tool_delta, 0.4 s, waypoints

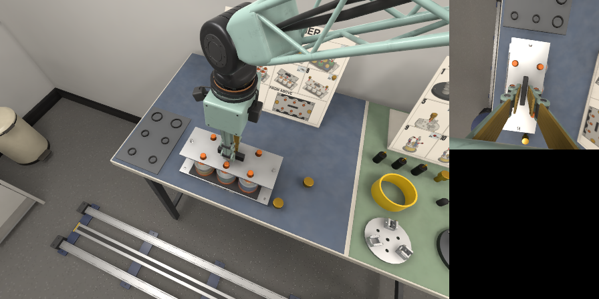R 18 570 341, 0 100 -1, 39 1 92, 21. Base. Camera 680, 0 86 52, 100 0 0

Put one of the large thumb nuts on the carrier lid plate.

R498498461500500500500
